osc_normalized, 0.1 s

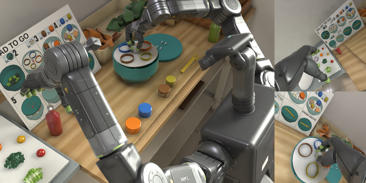R 570 -96 152, -7 0 -100, 99 -12 -7, 7, tips 15 35 124, 24 57 125, 6 58 125, -10 43 56, -22 42 51. L 471 399 333, 0 0 -100, -100 0 0, 96, tips 15 12 123, 21 -106 124, 4 -106 125, -13 -107 122, -28 -104 102. Base. Camera -46 742 962, 41 -57 -71, -80 -60 2

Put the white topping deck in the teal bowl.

[-0.001, -0.001, -0.039, -0.003, -0.013, 0.000, 1.00, -0.001, -0.009, 0.005, 0.000, 0.000, 0.000, 0.000, 0.000, 0.000, 0.000, 0.000, 0.000, 0.000, 0.000, 0.000, 0.000, 0.000, 0.000, 0.000, 0.000, 0.000, -1.00, 0.000, 0.000, 0.000, 0.000, 0.000, 0.000, 0.000, 0.000, 0.000, 0.000, 0.000, 0.000, 0.000, 0.000, 0.000, 0.000, 0.000, 0.000]
